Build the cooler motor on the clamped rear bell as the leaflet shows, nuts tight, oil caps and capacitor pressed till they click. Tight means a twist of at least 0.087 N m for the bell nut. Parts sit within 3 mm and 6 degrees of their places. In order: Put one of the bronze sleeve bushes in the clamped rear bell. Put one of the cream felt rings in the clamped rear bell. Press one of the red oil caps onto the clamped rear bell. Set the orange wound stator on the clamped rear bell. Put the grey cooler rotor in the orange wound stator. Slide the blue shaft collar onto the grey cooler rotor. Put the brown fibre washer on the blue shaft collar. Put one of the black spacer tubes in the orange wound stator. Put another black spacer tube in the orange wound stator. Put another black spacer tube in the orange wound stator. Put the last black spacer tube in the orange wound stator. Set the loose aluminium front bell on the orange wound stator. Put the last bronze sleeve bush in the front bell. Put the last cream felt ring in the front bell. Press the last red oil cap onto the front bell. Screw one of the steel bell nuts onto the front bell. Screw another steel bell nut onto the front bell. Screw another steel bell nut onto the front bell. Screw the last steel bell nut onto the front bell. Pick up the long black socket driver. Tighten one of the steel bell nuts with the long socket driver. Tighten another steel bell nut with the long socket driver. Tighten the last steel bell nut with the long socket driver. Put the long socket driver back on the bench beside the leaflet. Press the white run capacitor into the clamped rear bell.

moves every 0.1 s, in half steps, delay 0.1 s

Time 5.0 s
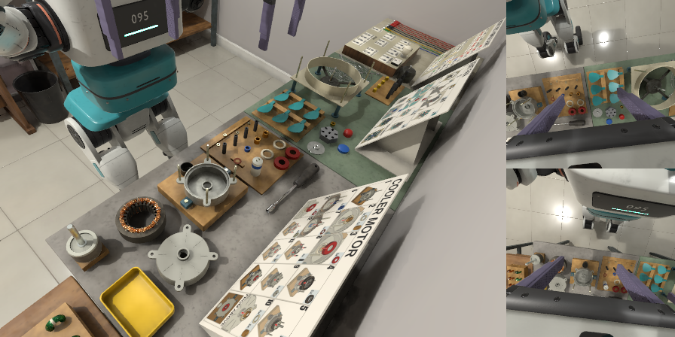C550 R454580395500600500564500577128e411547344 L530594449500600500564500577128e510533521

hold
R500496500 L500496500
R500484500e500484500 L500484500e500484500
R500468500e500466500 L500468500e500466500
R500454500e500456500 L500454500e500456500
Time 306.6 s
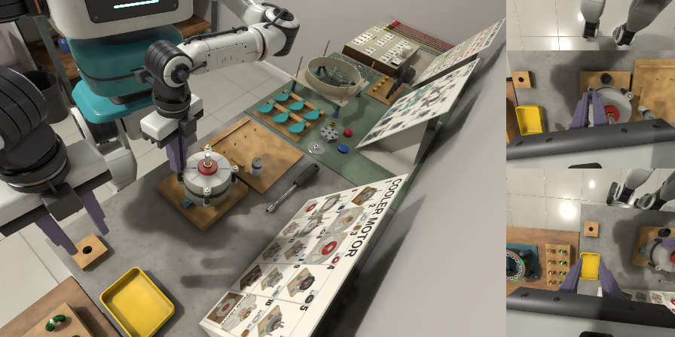C550 R446614302500600500569500572040e375553325 L473634359500600499561501579009e523573415

L500500503501616499500
L500500503500616500500
L500500503500616500500e503488500
L500500503501616499500
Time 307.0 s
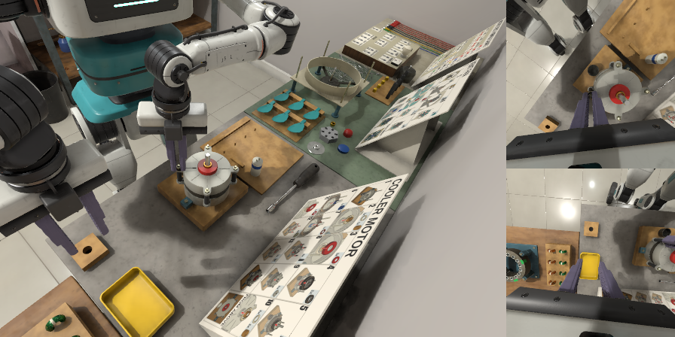C550 R446614302500600500569500572040e375553325 L472634359500600499600500504009e523571415

L500500503501616499500
L500500503501616499500
L500500503500616500500
L500500503500616500500e499494499
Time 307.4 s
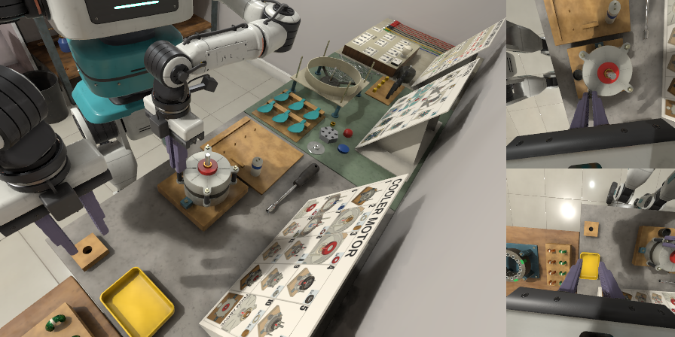C550 R446614302500600500569500572040e375553325 L472634359500600500575500433009e523570415

L500500503500616500500
L500500503500616500500
L500500503500616500500
L500500503501616499500e499494499
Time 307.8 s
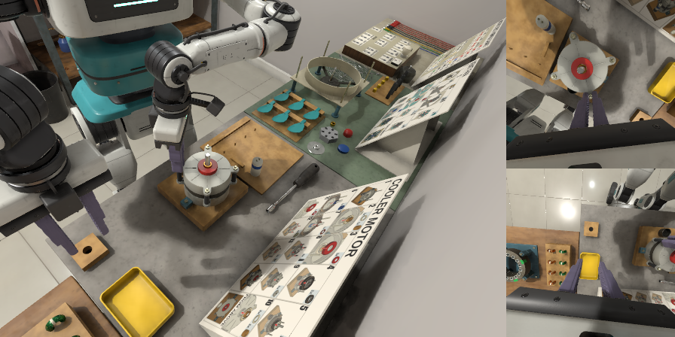C550 R446614302500600500569500572040e375553325 L472634359499600500497500400009e523569415

L500500503501616499500
L500500503500616500500
L500500503500616500500e500496500
L500500503500616500500
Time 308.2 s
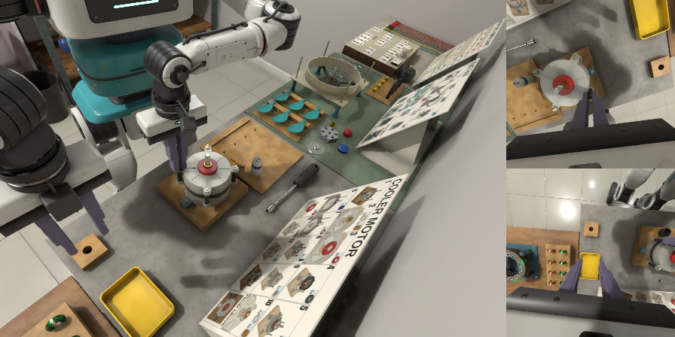C550 R446614302500600500569500572040e375553325 L472634359500600500415500447009e523569415

L500500503500616500500
L500500503501614501500
L500500503503606500514e497494497
L500500503500568500507
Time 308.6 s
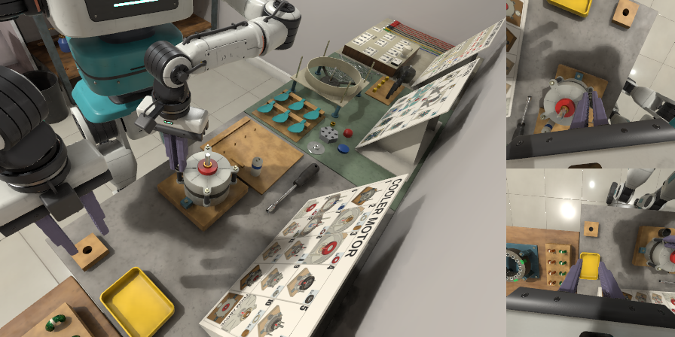C550 R446614302500600500569500572040e375552325 L472634359500600500402500520009e523568415

hold
hold
L500500500501492499500
L501500499501452499500
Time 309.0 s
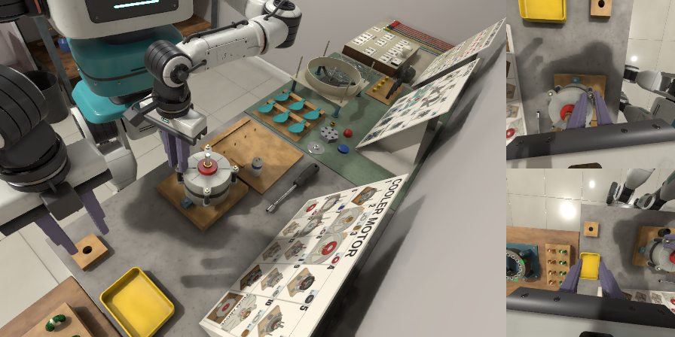C550 R446614302500600500569500572040e375553325 L472634359500600500412500548016e523568415

L501500499500408500500
L500500500500388500500e501502501
L500500500500386500500
L499500499500386500500
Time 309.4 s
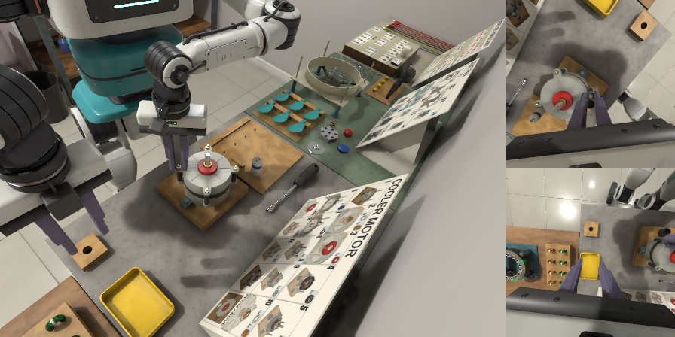C550 R446614302500600500569500572040e375553325 L473634359500600500402500482016e523568415

L500500500500386500500e500500500
L500500500500384500500
L500500500500384500500
L499500501500386500500e499502499
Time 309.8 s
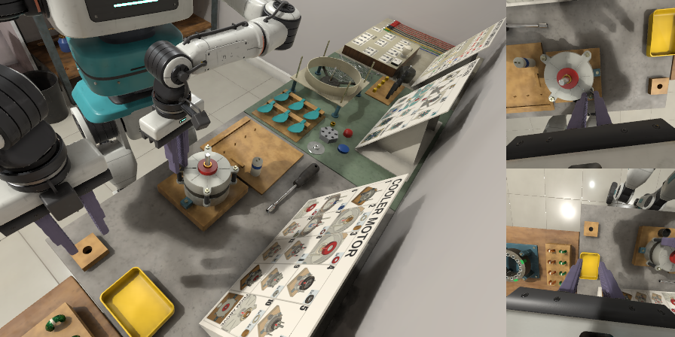C550 R446614302500600500569500572040e375553325 L473634359500600500450500413016e523569415

L500500500500386500500
L500500500500386500500
L500500500500384500500e499500499
L500500500500384500500
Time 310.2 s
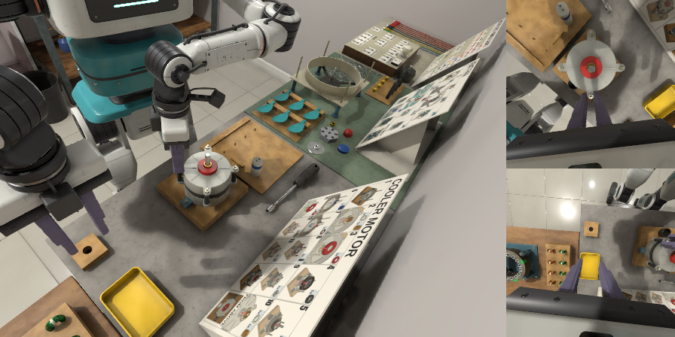C550 R446614302500600500569500572040e375553325 L472634359500600500524500403016e523570415

L500500500500386500500
L500500500501386501500
L500500500501386501500e499500499
L500500500501384499500
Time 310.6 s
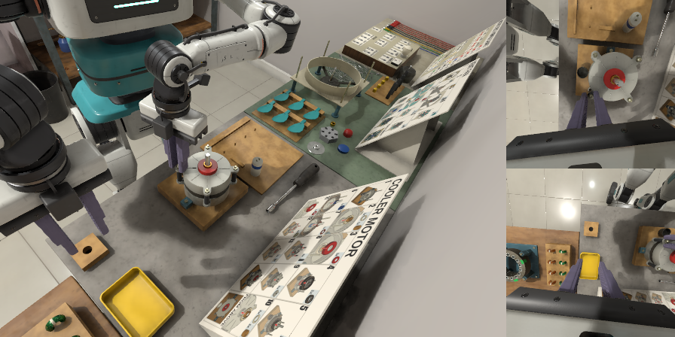C550 R446614302500600500569500572040e375553325 L472634359500600500594500466016e523571415

L500500500501384499500
L500500500500386500500
L500500500499386501500e501504501
L500500500500386500500
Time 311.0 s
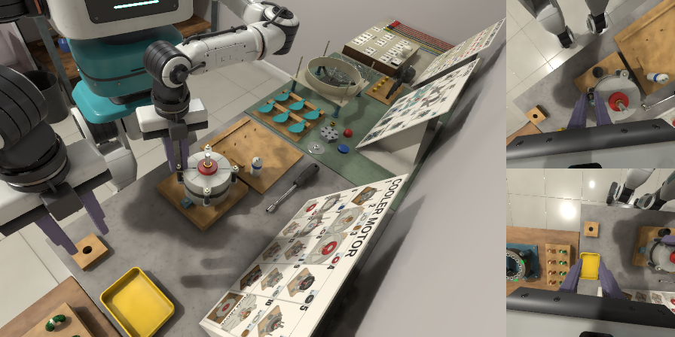C550 R446614302500600500569500572040e375553325 L472634359500600500587500550016e523572415

L500500500500386500500
L500500500500384500500
L501500501500392500484e500502500
L500500500500434500500
